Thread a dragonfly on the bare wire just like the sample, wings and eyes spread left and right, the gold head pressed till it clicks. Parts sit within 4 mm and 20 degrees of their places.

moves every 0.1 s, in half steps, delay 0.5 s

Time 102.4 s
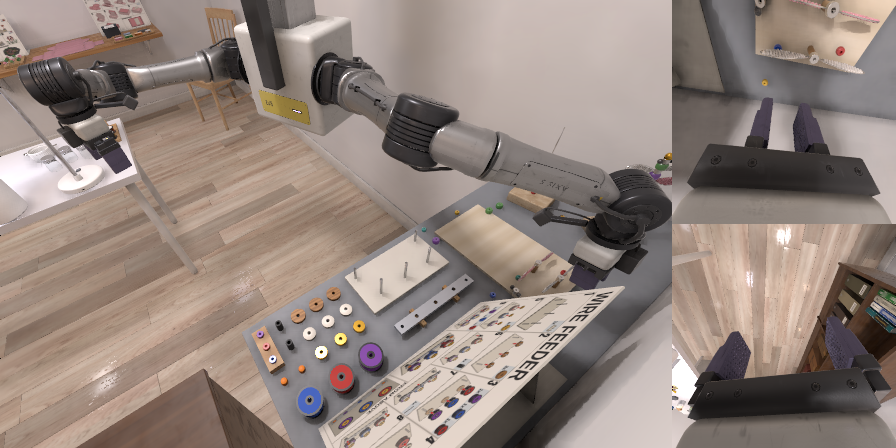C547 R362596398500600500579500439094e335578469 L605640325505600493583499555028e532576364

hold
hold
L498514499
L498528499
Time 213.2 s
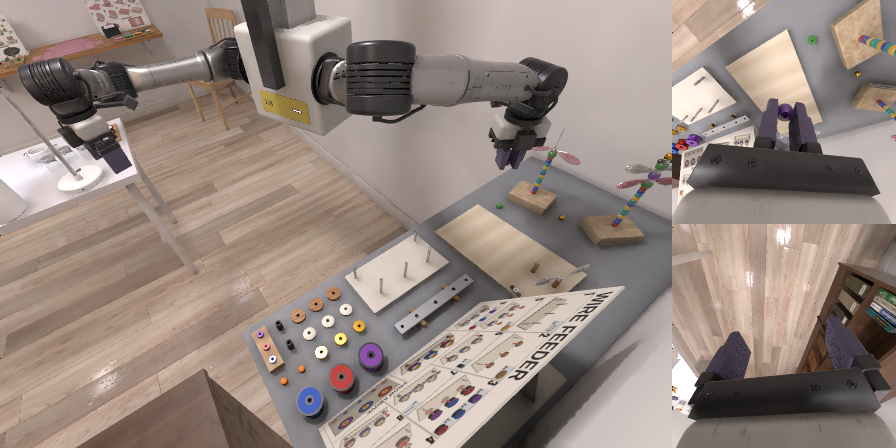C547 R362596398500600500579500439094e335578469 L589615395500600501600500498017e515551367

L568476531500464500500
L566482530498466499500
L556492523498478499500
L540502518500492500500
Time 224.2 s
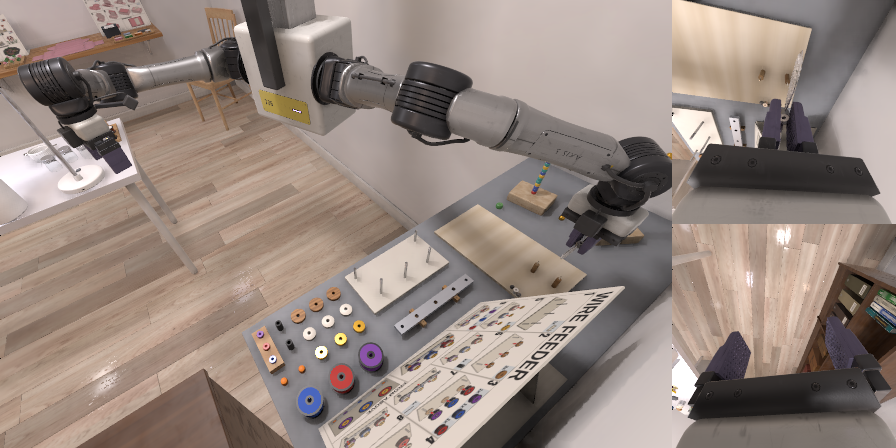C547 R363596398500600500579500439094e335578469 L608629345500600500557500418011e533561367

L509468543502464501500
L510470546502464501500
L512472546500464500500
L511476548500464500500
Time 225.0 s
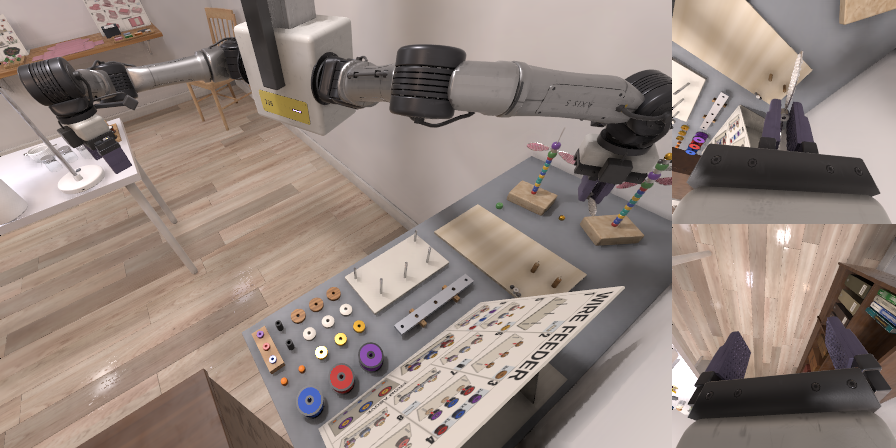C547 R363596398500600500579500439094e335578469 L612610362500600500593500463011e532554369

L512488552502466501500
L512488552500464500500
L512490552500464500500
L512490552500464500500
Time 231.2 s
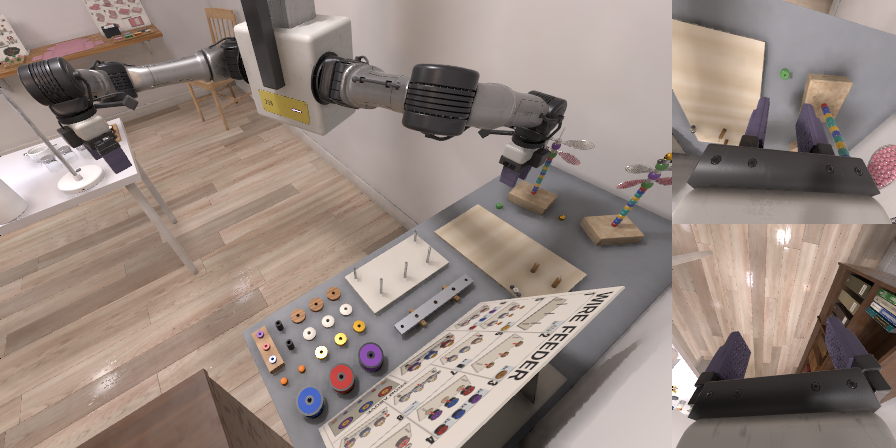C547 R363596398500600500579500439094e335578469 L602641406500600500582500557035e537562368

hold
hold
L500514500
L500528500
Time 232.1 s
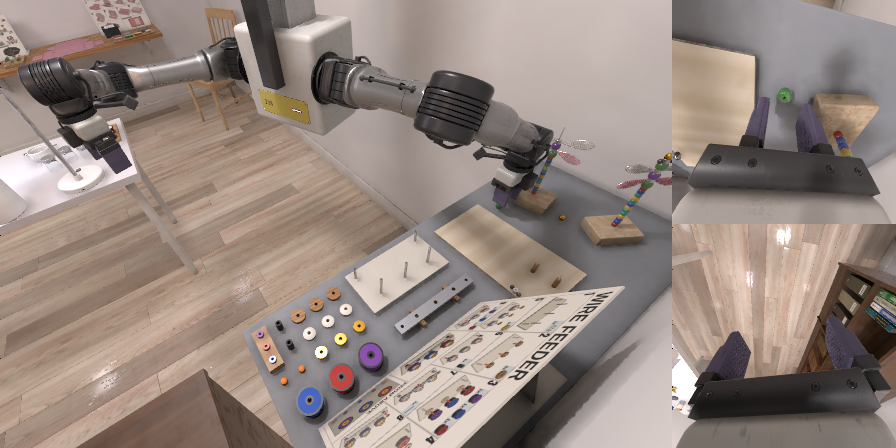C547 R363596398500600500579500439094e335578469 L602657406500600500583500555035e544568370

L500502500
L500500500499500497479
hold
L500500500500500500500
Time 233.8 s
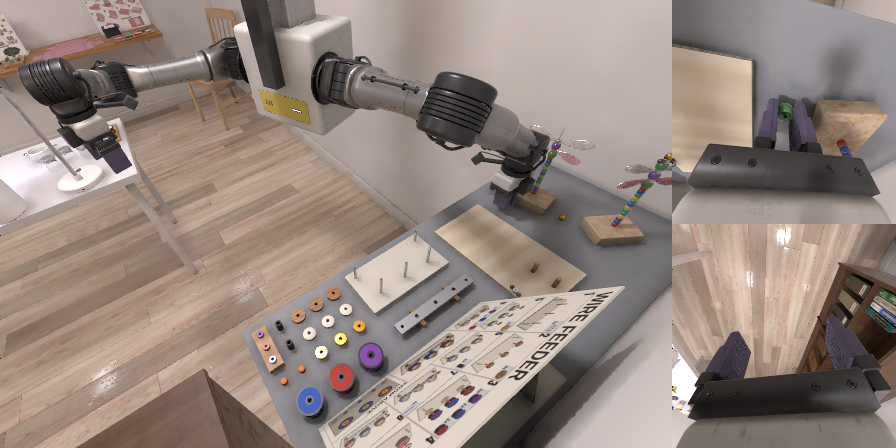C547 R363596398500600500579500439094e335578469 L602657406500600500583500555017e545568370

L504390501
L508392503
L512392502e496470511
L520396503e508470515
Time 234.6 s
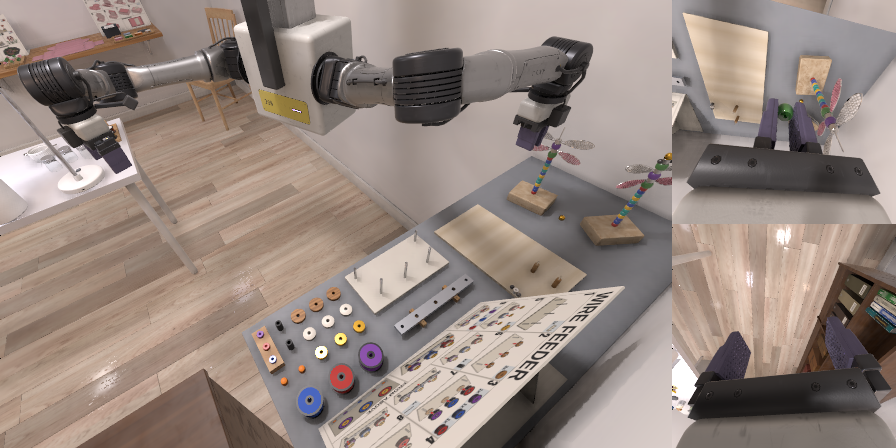C547 R363596398500600500579500439094e335578469 L604607407501600500583500555017e531554369

L558550511
L534544507
L516526503
hold
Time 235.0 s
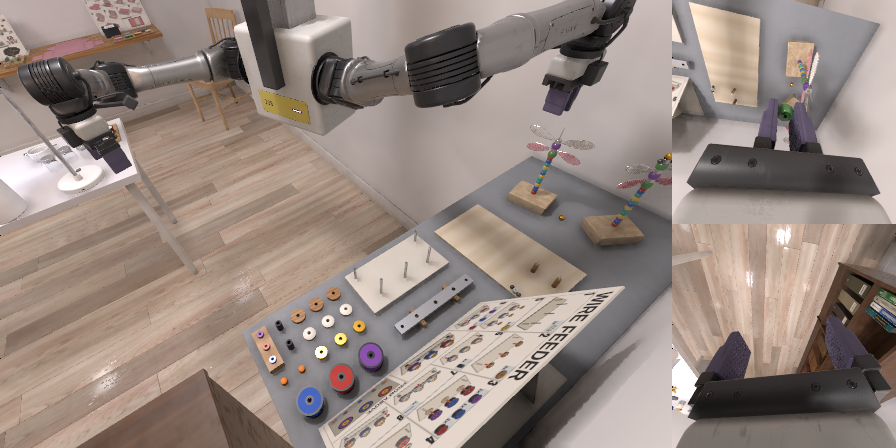C547 R363596398500600500579500439094e335578469 L614592408500600500583500555017e538551373

hold
hold
L500502500
L500506500
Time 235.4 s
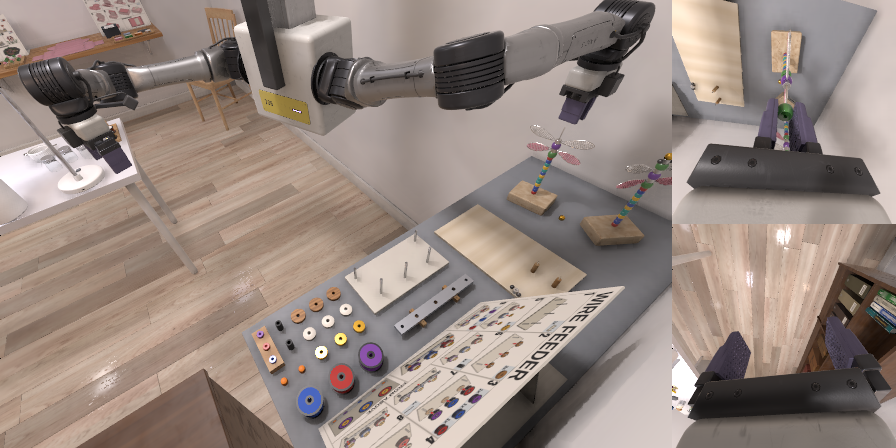C547 R362596398500600500579500439094e335578469 L624601411500600500583500555017e549555377

L500510500
L500510500
L500510500
L500512500
L500512500
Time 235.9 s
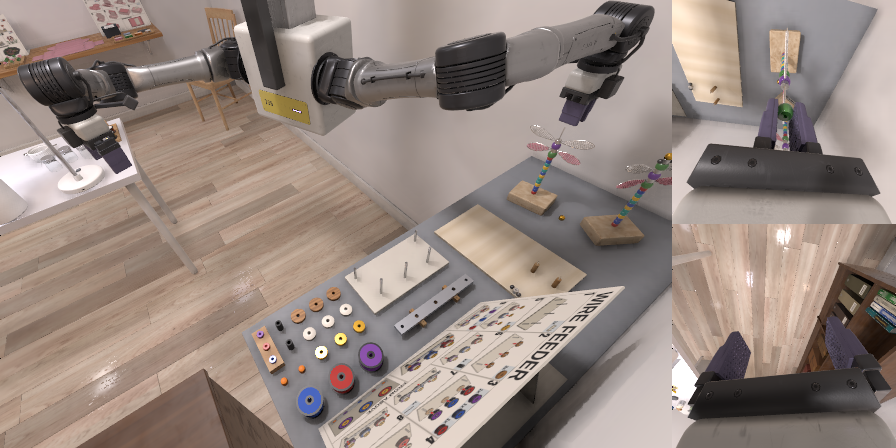C547 R363596398500600500579500439094e335578469 L625602411500600500583500555017e550556377

L500510500
L500510500
L500510500
L500510500
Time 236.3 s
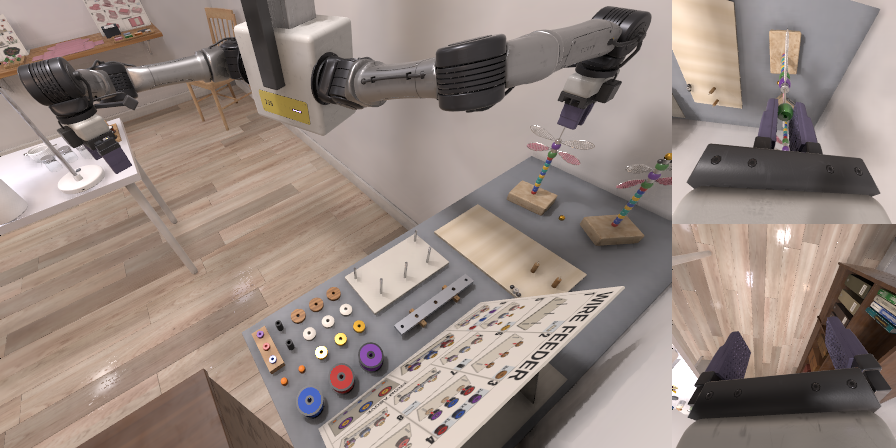C547 R363596398500600500579500439094e335578469 L625604411500600500583500555017e550556377

L500510500
L500510500
L500510500
L500510500
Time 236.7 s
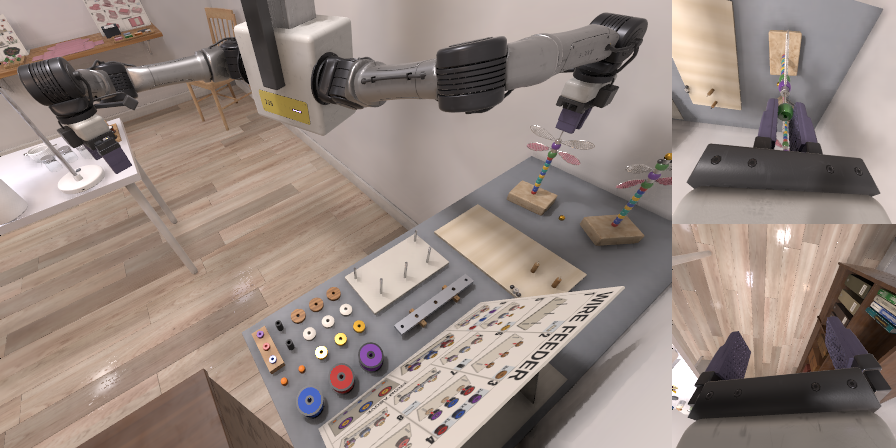C547 R363596398500600500579500439094e335578469 L625607411500600500583500555017e550557377

L500508500
hold
hold
hold
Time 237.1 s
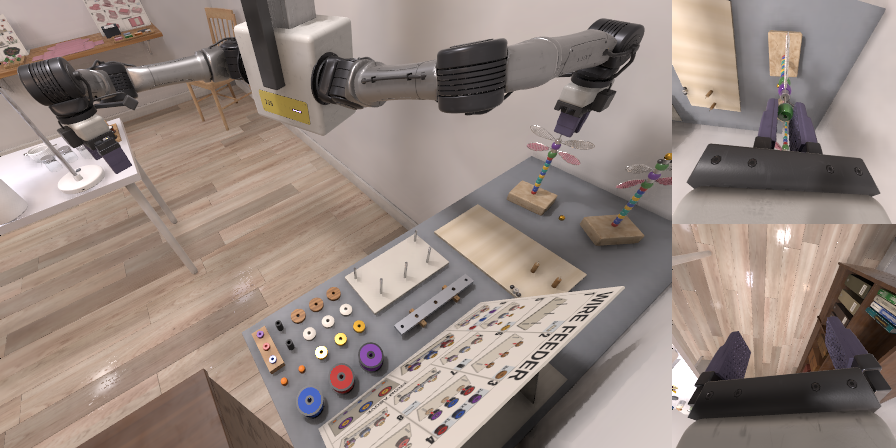C547 R363596398500600500579500439094e335578469 L625609411500600500583500555017e551557377

L500506500
L500514500
L500518500
L500516500500500500511
hold
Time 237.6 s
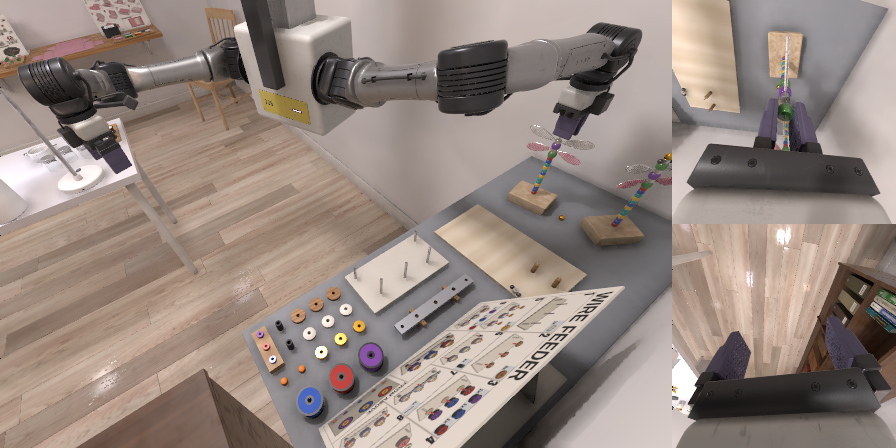C547 R363596398500600500579500439094e335578469 L625610411500600500583500555017e551558377

hold
hold
hold
hold
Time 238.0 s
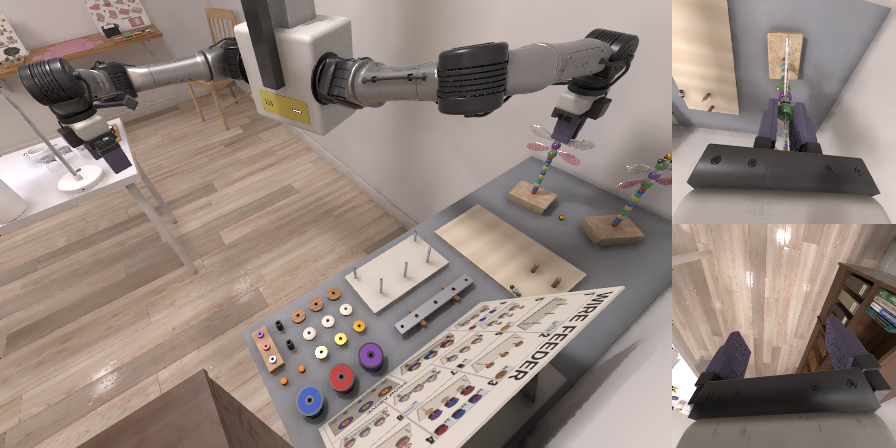C547 R363596398500600500579500439094e335578469 L625614411500600500583500555017e551558377

L500498500
L500482500
L499462496
L490446480
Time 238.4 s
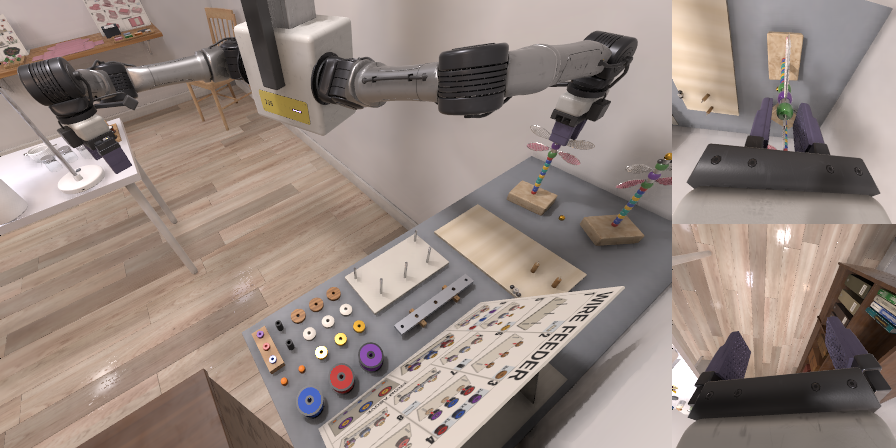C547 R363596398500600500579500439094e335578469 L625614411500600500583500555028e551558377

L479442461500502500500
L466464436500504500500
L456492418500506500500
L449512411500508500500
L449524411500508500500
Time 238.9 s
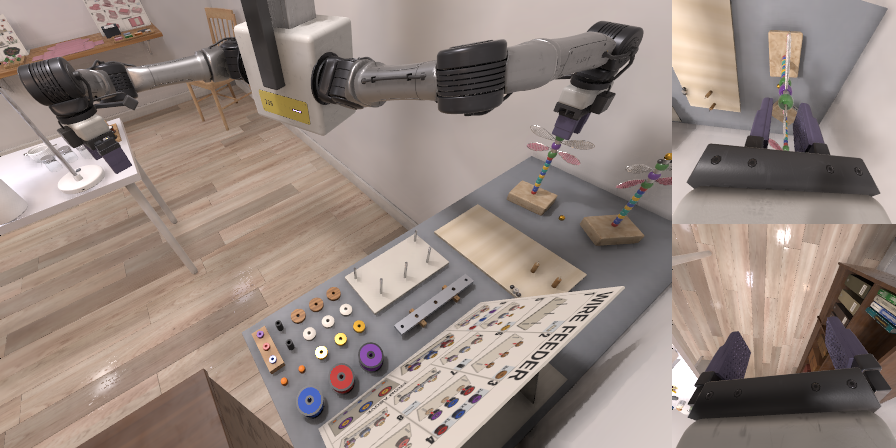C547 R363596398500600500579500439094e335578469 L625608410500600500583500555028e550558377

L451534412500508500500
L454542415500508500500
L456548418499508502500
L457552420499508502500
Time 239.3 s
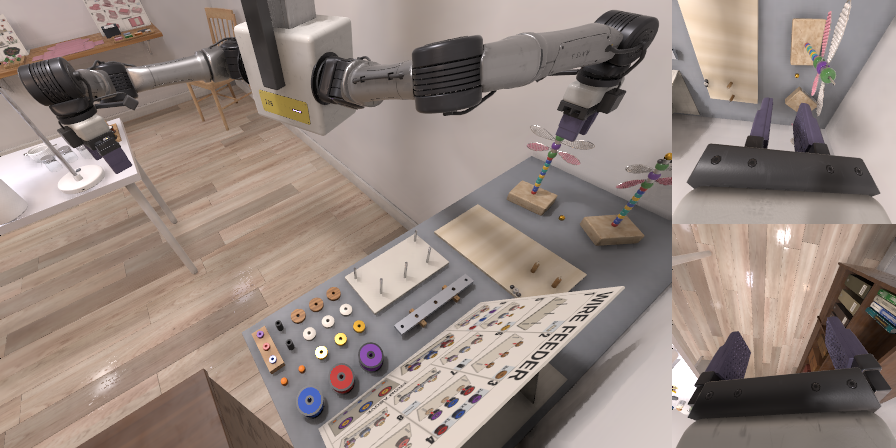C547 R363596398500600500579500439094e335578469 L616602395501600500585499552028e540554372

L458558423500508500500
L459562425498508499500
L461566428498508499500
L461568432500506500500
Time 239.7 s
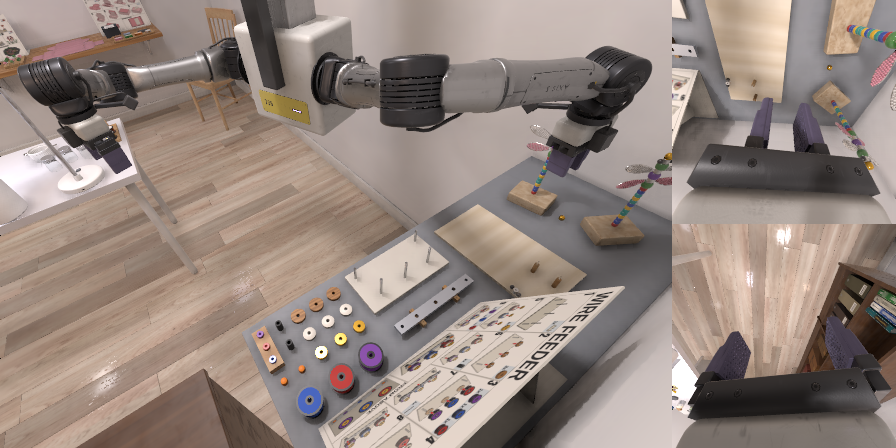C547 R363596398500600500579500439094e335578469 L606610376501600500588499547028e526556367

L465572436500508500500
L468578439500508500500
L472582446500506500500
L476578458498506499500
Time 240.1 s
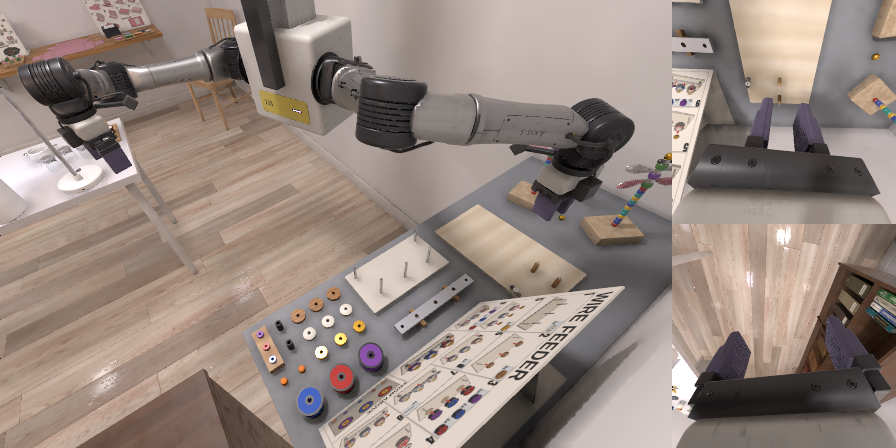C547 R363596398500600500579500439094e335578469 L597624359500600500591500541028e517562363

L484564473
L492546487500502500500
L497524495
L501506498
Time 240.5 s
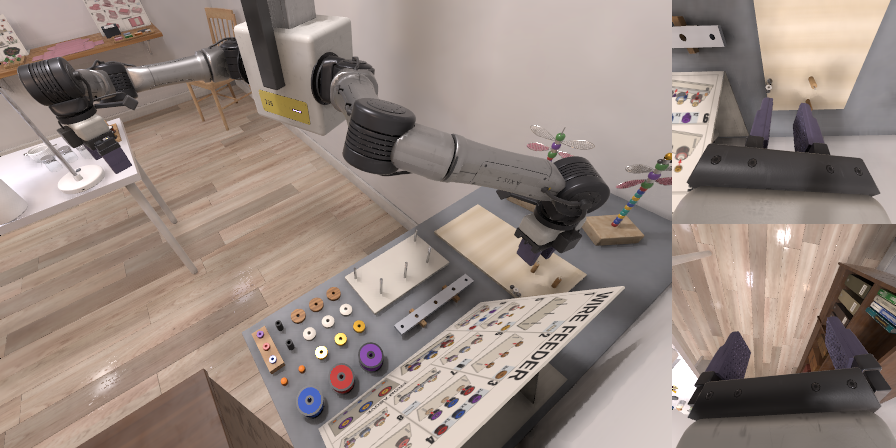C547 R363596398500600500579500439094e335578469 L588643343501600501593499536028e512573360

Le504492501
hold
hold
L500514500
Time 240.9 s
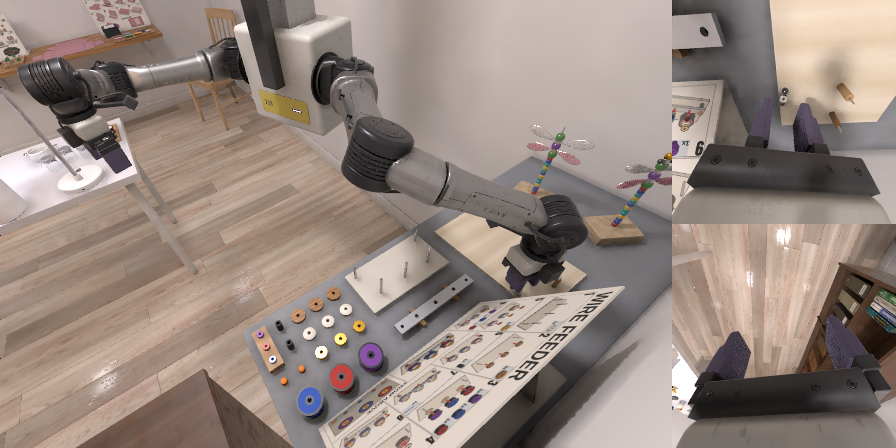C547 R363596398500600500579500439094e335578469 L586653340501600500594499534028e511578359

L500528500
L499530502
L499526502
L500522500
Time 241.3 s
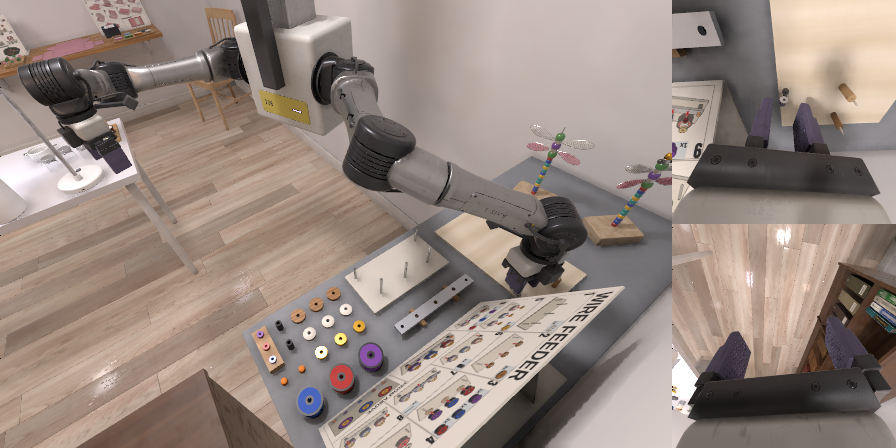C547 R363596398500600500579500439094e335578469 L586654339501600500594499534028e512578359

L500520500
hold
hold
L501500498499500502480
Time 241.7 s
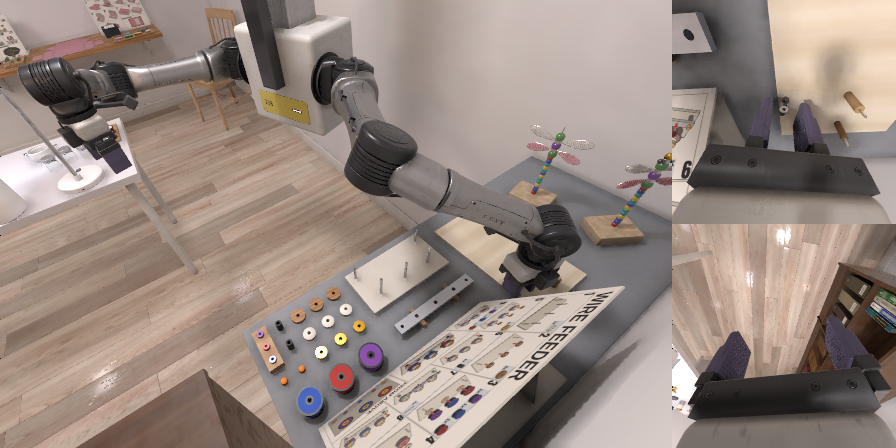C547 R363596398500600500579500439094e335578469 L586659340501600500594499534028e513581359

hold
hold
hold
hold
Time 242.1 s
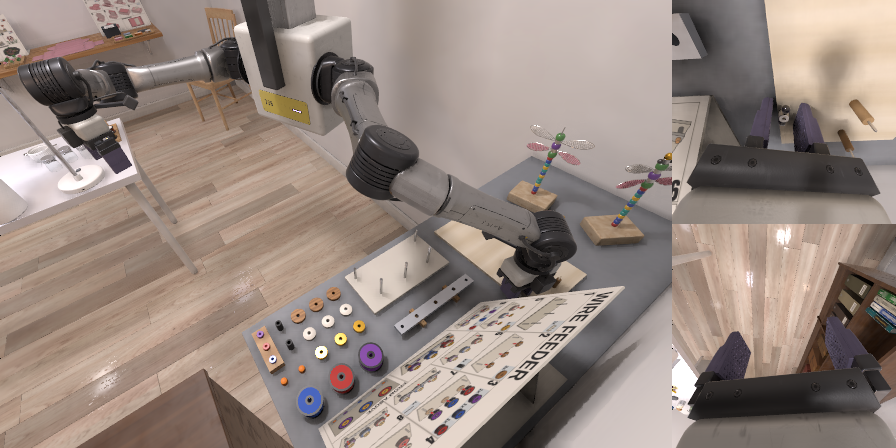C547 R363596398500600500579500439094e335578469 L586662340501600500594499534028e513583359

hold
hold
hold
L499482502
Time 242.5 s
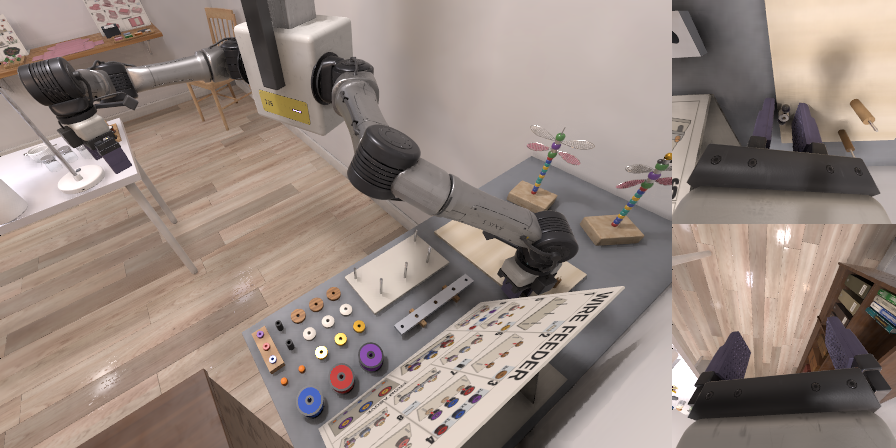C547 R363596398500600500579500439094e335578469 L586662339500600500594500534016e514583359

L501462504
L508440513500498500500
L516426527500494500500
L524420542500490500500
L528422554500488500500
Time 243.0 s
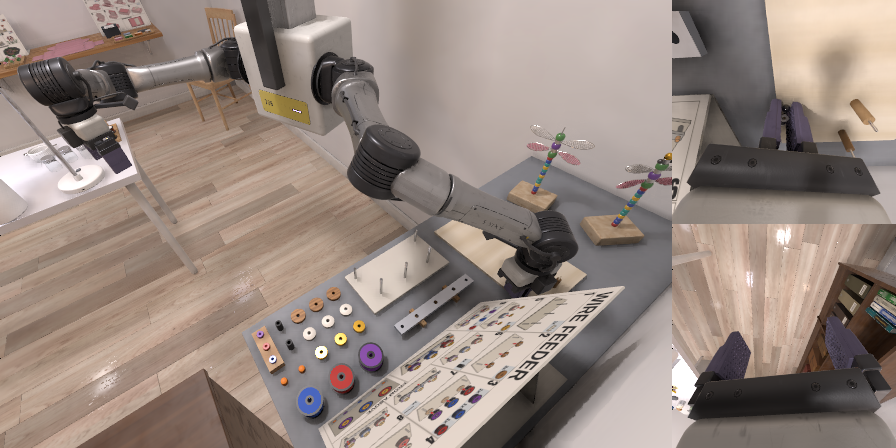C547 R363596398500600500579500439094e335578469 L586662339500600500594500534011e514582359

L532428561500488500500
L534432564500488500500
L537436567502488501500
L537438571502488501500
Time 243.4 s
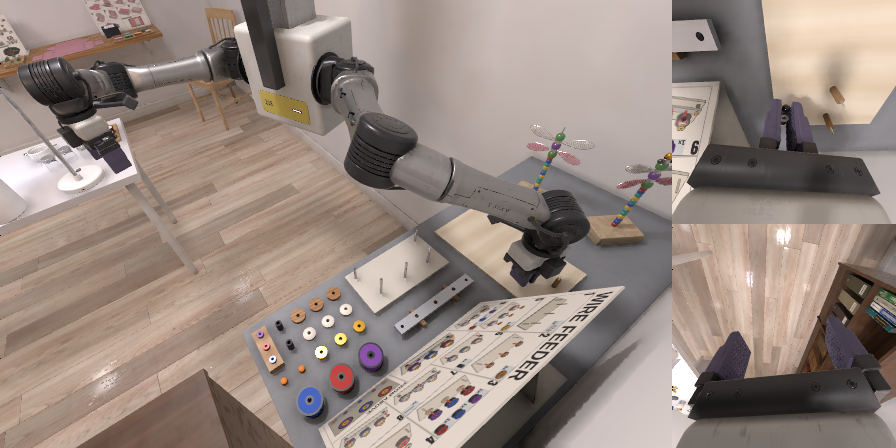C547 R363596398500600500579500439094e335578469 L588650343500600500593500536011e513576360

L539442572500490500500
L539444574500488500500
L540446577500488500500
L540450577500488500500
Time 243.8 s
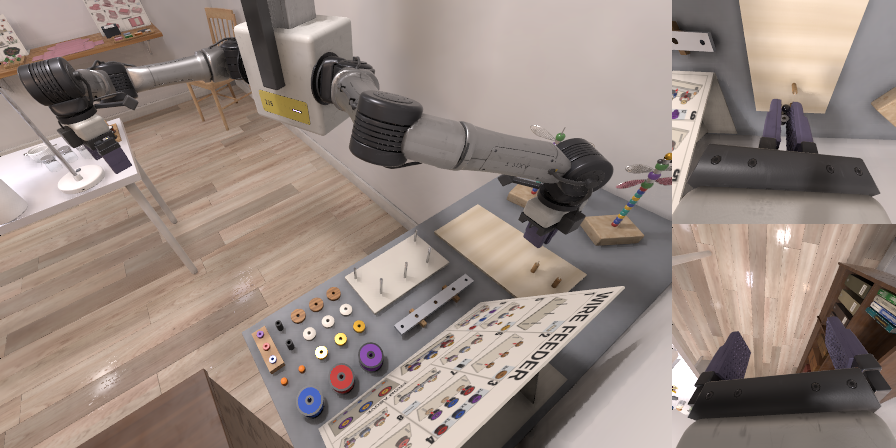C547 R363596398500600500579500439094e335578469 L594633355500600499590500544011e515567362

L542452577502488501500
L543456580502488501500
L542460582500488500500
L542464582501490498500
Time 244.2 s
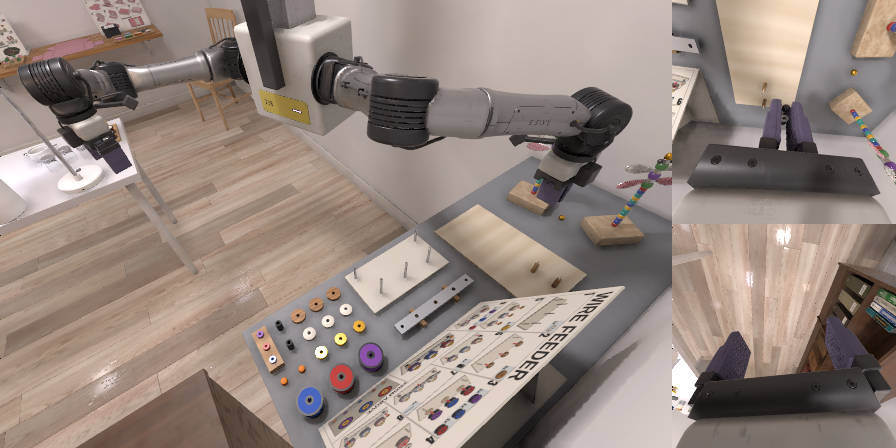C547 R363596398500600500579500439094e335578469 L603620372500600499585500552011e522561364

L543470580501490498500
L540478577500490500500
L531490559
L521502539500498500500
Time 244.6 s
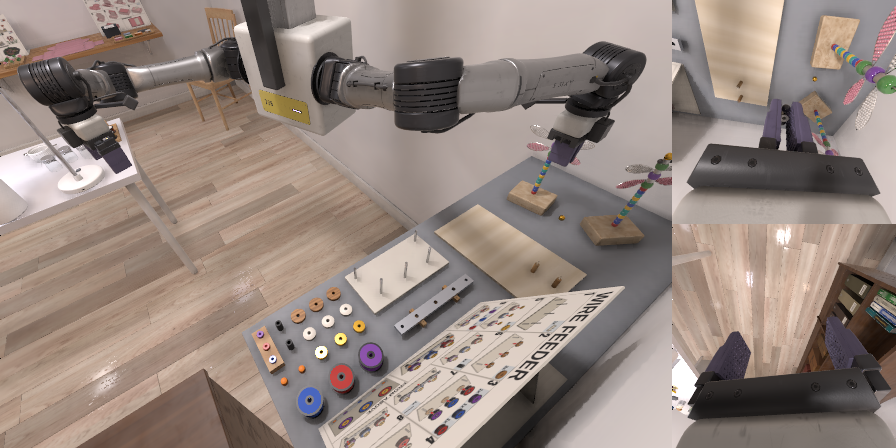C547 R363596398500600500579500439094e335578469 L612609389500600500580500560011e533558368

L509506518
L503502505
hold
hold
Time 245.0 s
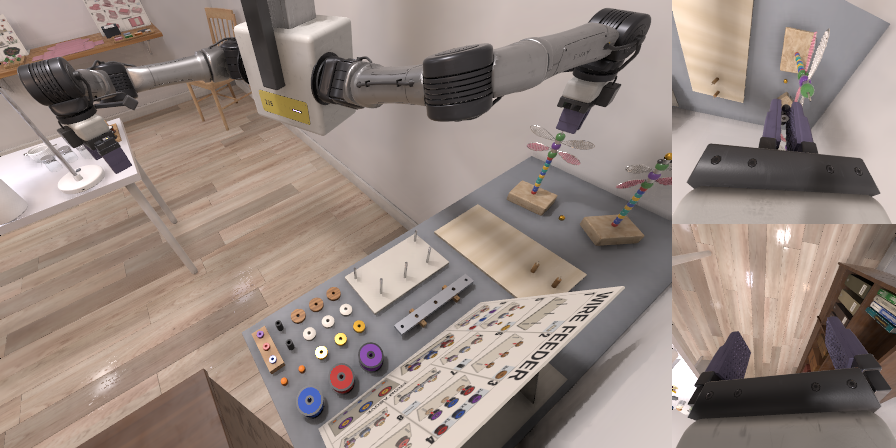C547 R363596398500600500579500439094e335578469 L621602407500600499575500566011e546558374

L500502500
L500504500
L500506500
L500508500
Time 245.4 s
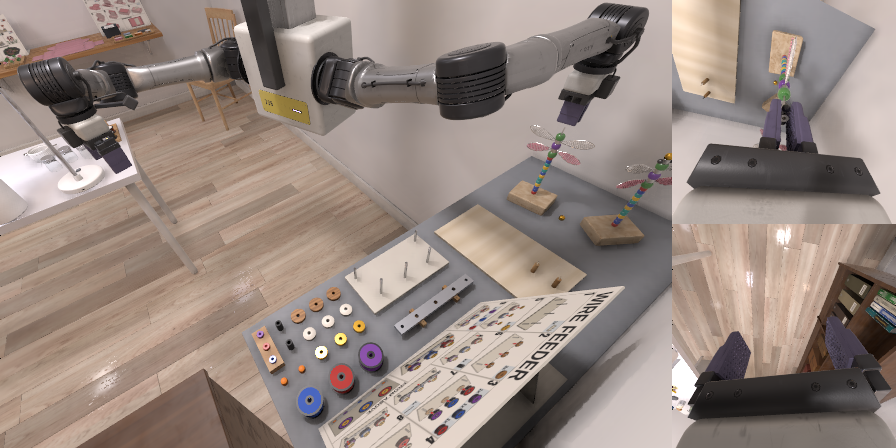C547 R363596398500600500579500439094e335578469 L624603412500600499575500566011e551559376

L500508500
L500510500
L500510500
L500510500
L500512500
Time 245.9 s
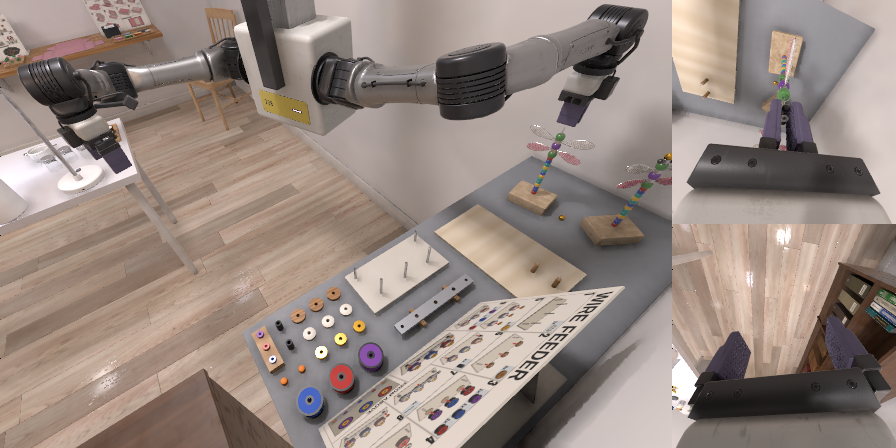C547 R363596398500600500579500439094e335578469 L624603412500600499575500566011e551559376

L500512500
L500510500
L499510502
L499510502
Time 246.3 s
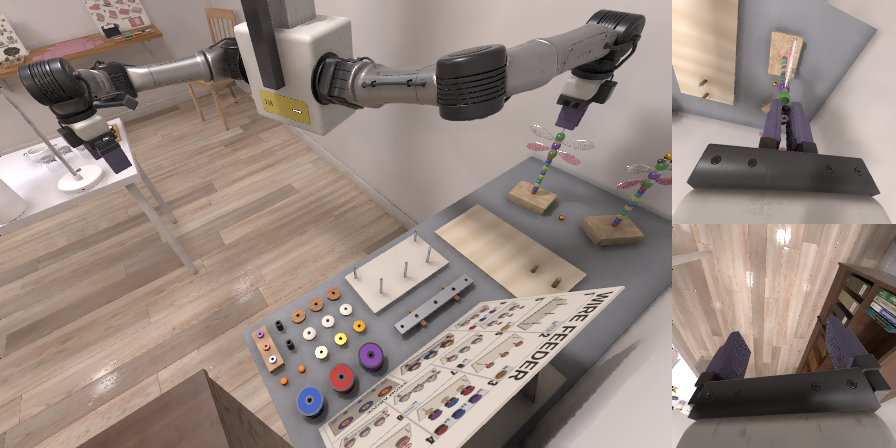C547 R363596398500600500579500439094e335578469 L624606412500600499575500566011e551560376

L500506500
hold
hold
L500504500
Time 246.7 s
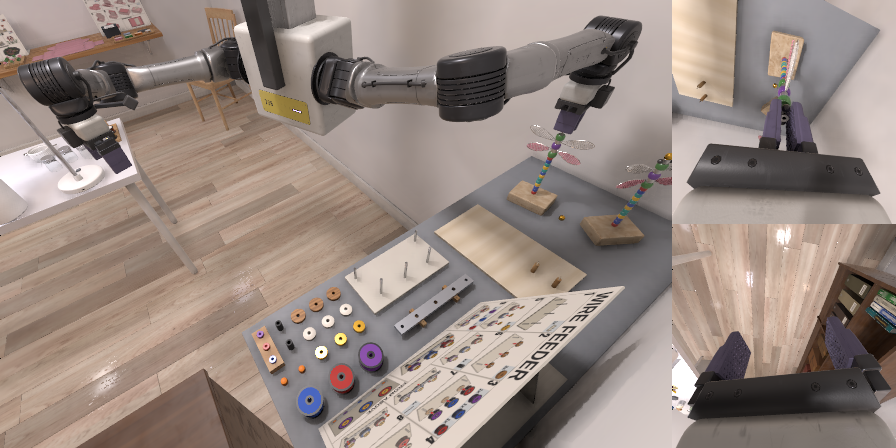C547 R363596398500600500579500439094e335578469 L624608412500600499575500566011e551560376

L500510500502500501519
hold
hold
hold
